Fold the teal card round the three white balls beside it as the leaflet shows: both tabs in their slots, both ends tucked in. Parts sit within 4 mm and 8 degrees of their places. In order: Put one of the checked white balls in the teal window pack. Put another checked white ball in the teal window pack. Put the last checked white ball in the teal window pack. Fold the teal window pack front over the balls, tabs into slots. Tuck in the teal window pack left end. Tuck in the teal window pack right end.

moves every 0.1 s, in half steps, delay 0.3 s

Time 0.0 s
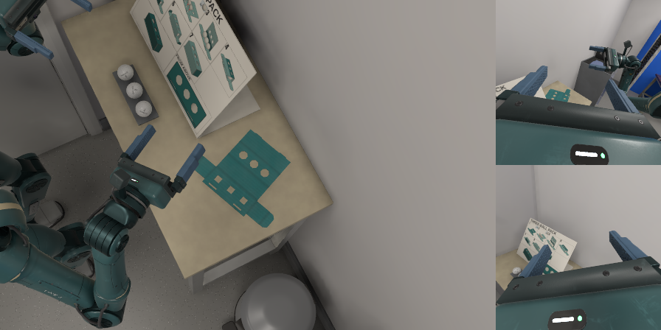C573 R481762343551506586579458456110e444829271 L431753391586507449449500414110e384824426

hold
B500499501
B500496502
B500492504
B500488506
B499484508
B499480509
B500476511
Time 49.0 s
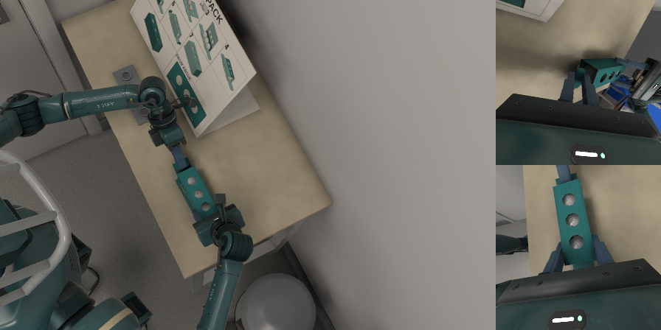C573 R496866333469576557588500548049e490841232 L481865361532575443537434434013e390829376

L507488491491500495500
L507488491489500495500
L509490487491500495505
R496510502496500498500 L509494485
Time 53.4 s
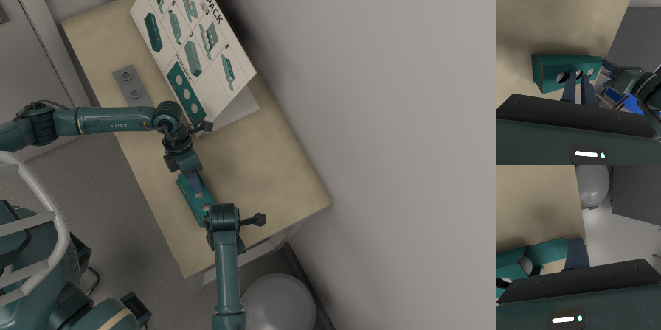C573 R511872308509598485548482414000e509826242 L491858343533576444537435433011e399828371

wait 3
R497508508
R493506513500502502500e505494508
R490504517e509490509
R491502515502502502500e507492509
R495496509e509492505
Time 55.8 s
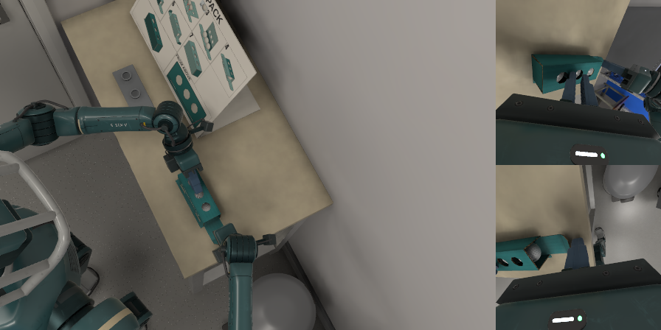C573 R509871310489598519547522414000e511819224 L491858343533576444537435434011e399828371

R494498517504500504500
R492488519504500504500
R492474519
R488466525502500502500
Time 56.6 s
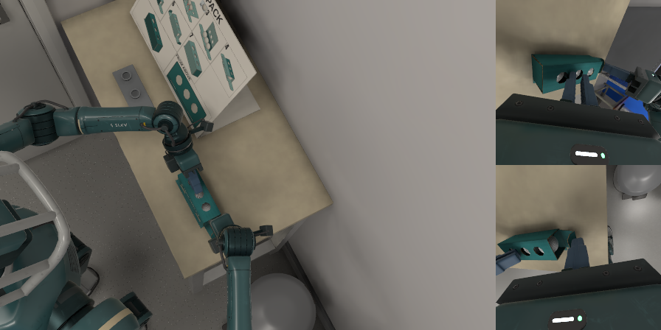C573 R505864318487596524546528416000e512820229 L491858343533576444537435433011e399828371

R494492517502500500500
R507492491511500505500
R519490468519500512511
R524498458523500514500
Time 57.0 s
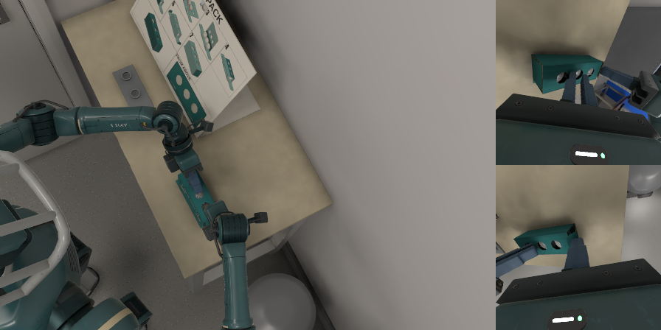C573 R502861323487596524546528416000e512821235 L491858343533576444537435434011e399828371

R523506462523500514517
R518510474519500510500
R513510487511500505500
R506506495504500502500
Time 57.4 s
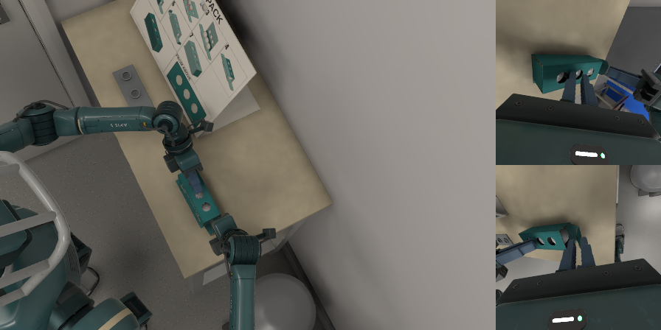C573 R506860315478589539543545421019e511816219 L491858343533576444537435434011e399828371

hold
hold
hold
hold
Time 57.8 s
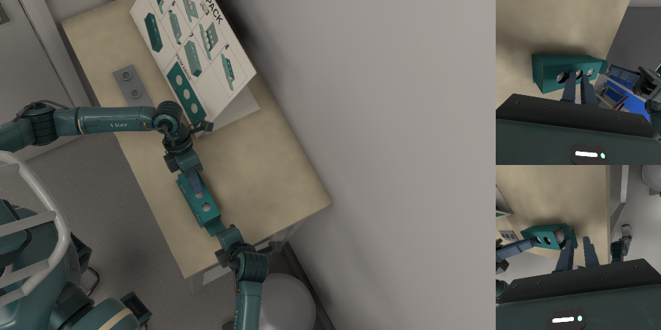C573 R508861313476587544542550424019e510815215 L491858343533576444537435434011e399828371

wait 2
R502512500506500503500
R502520500511500507500
R500522502
R497516508
R495508513504500502500
R493504515506500503500
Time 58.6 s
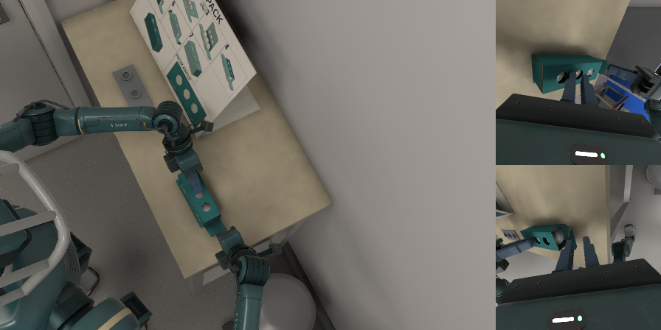C573 R508863313474584548540554426019e509815213 L491858343533576444537435434011e399828371

R492506519507500505500
R492510519509500505500
R494512517509500505500
R495512515509500505500
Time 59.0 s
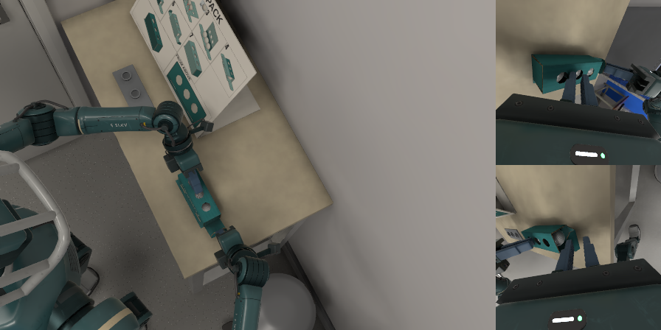C573 R506865316473582550539557428019e508817214 L491858343533576444537435434011e399828371

R495508513509500505500
R495502513506500503496
R495494513504500502500
R495488515502500502495
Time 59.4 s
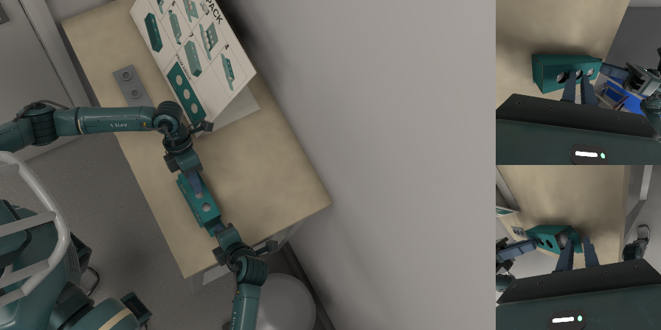C573 R505866319470577556537563432019e506820215 L491858343533576444537435434011e399828371

R493486515
R493488515500500500497
R495488513504500502500
R497490510509500505500
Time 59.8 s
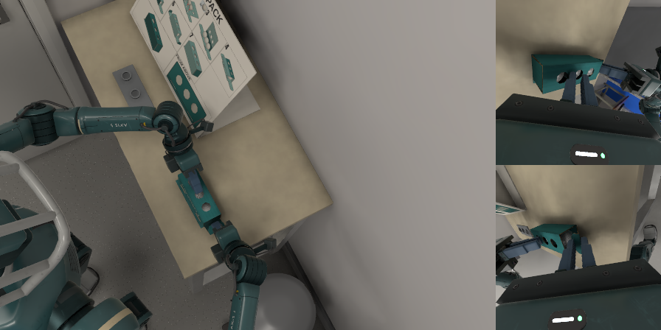C573 R503865322468575558536566434012e506821216 L491858343533576444537435434011e399828371

R497490510511500505500
R495490515509500505505
R494490517
R492492519
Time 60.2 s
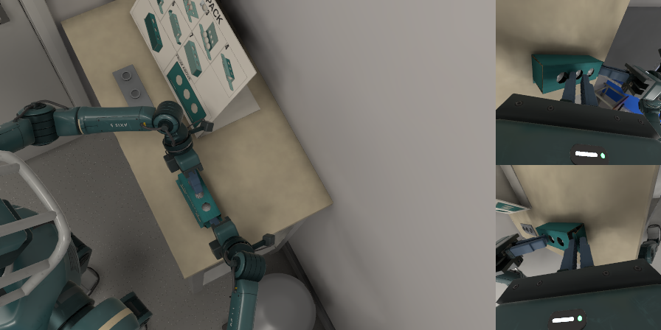C573 R502863323467573560535568436007e506821216 L491858343533576444537435434011e399828371

R493500515
R493502515
R497502508
hold
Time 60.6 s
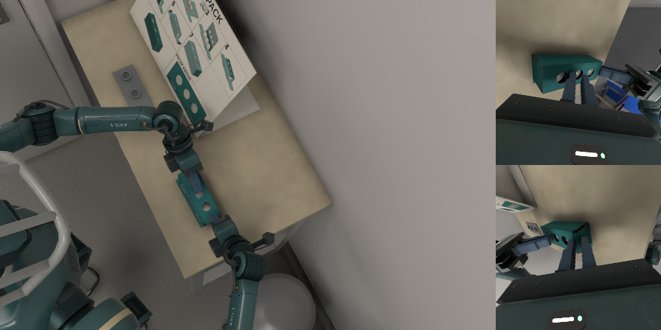C573 R501861325466571562534570438012e506822218 L491858344533576444537435433011e399828371

hold
hold
hold
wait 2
R502492498 L498506496
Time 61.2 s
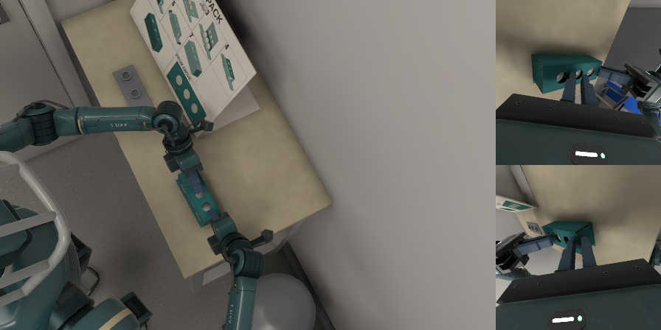C573 R501861326466571562534570438013e506823218 L491858344533576444537435433011e399828371

R507480489500500498507 L496490498502500502513
R514468477499500486500 L487466509514502495500
R515460466496498476517 L474446525527502487526e474490527
R512458459495498470500 L459446538533504485500
R512458455495498468521 L450454547533504485529
R509460451495498468500 L447458551533504485500
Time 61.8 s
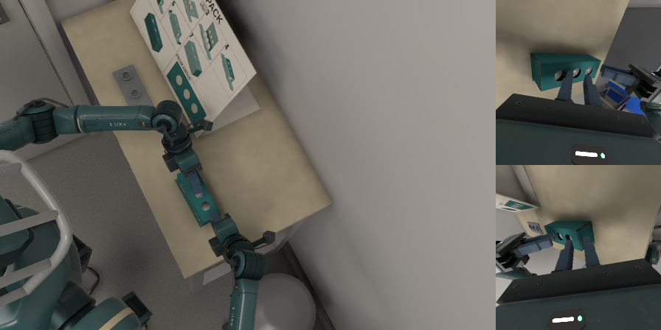C573 R503856323471574561539568437024e508817214 L490853345534579450535439429028e397827374

R507462449493498469521 L448462549535504483529
R505466449493498469500 L456470542535504483500
R506470453495498470521 L465478533531502485500
R504476459495498470500 L482490520517502492500
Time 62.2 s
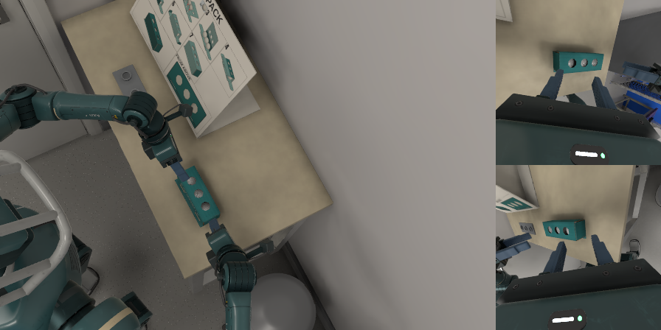C573 R505848314486580558552556436050e510807207 L480844353542585467528453416060e388824381

R505482467495498470500 L495498507
R502490484496498482500
L502500500500500500500
R500500500
